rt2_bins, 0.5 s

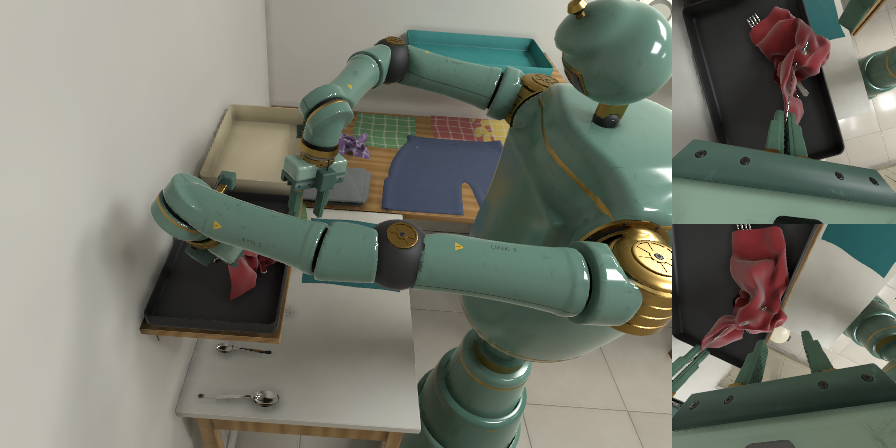R 483 -23 436, 14 14 -98, -77 -60 -20, 48. L 609 87 423, -9 -43 -90, -88 46 -13, 3. Base. Camera 428 645 1028, 0 -74 -68, -100 -4 5

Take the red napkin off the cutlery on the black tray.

0 127 128 127 126 127 131 144 128 128 128 128 128 128 243 128 128 128
